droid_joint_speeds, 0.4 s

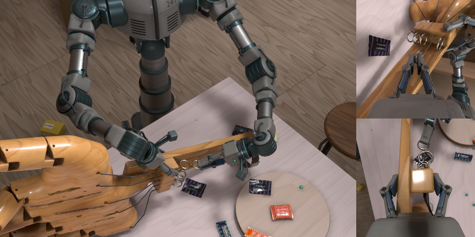R joints 69 20 -51 66 -93 97 -64, 577 -78 194, -17 49 -85, 96 26 -5, 74. L joints 55 23 -48 60 -66 77 3, 577 43 140, -12 -91 -40, -14 -38 91, 6. Torso joints 370. Camera 1396 -239 1434, -62 15 -77, 25 97 -1

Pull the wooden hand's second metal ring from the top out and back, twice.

[0.00, 0.00, 0.00, 0.00, 0.00, 0.00, 0.00, 0.34, 0.00, -0.01, 0.00, 0.00, 0.00, -0.01, 0.00, 1.00, 0.000]
